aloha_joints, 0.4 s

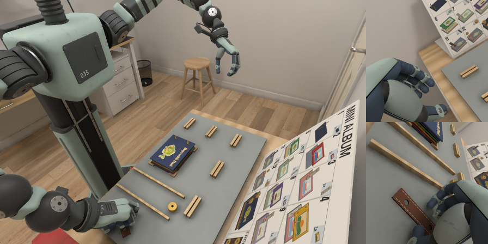R joints 130 72 21 109 23 -15 -109, 430 -320 13, 0 0 -100, 59 81 0, 19, tips 13 17 90, 14 61 91, 6 36 62, -9 34 55. L joints 138 54 38 108 28 -11 -33, 533 209 193, -7 -42 -91, -99 16 0, 30, tips 13 -18 104, 18 -61 105, 3 -61 105, -11 -61 102. Torso joints 752. Base. Camera 709 -464 534, -37 68 -63, 91 42 -8
[2.411, 0.949, 0.661, 1.879, 0.484, -0.200, -0.582, 0.37, 0.013, -0.018, 0.104, 0.018, -0.061, 0.105, 0.003, -0.061, 0.105, -0.011, -0.061, 0.102, 2.262, 1.259, 0.371, 1.899, 0.394, -0.260, -1.895, 0.24, 0.013, 0.017, 0.090, 0.014, 0.061, 0.091, 0.006, 0.036, 0.062, -0.009, 0.034, 0.055, 0.752, 0.000, 0.000, 0.000]

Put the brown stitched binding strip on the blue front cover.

[2.411, 0.949, 0.661, 1.879, 0.484, -0.200, -0.582, 0.38, 0.013, -0.018, 0.104, 0.018, -0.060, 0.105, 0.003, -0.061, 0.105, -0.011, -0.061, 0.102, 2.241, 1.253, 0.371, 1.893, 0.376, -0.257, -1.896, 0.21, 0.014, 0.019, 0.090, 0.014, 0.058, 0.092, 0.005, 0.036, 0.062, -0.008, 0.034, 0.055, 0.752, 0.000, 0.000, 0.000]
